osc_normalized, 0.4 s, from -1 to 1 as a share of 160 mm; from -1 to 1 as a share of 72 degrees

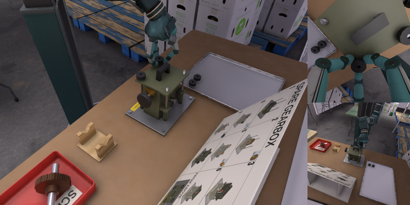R 263 -288 162, 0 1 -100, -93 37 0, 24, tips 0 -20 151, 17 10 151, -18 11 152. Base. Camera 120 -893 571, 14 69 -70, 98 -19 1

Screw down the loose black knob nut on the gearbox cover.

[0.002, -0.003, 0.005, -0.001, -0.005, -0.327, 0.88, 0.000, 0.000, 0.000, -0.003, -0.003, -0.006, 0.003, -0.003, -0.006, 0.000, 0.000, 0.000]
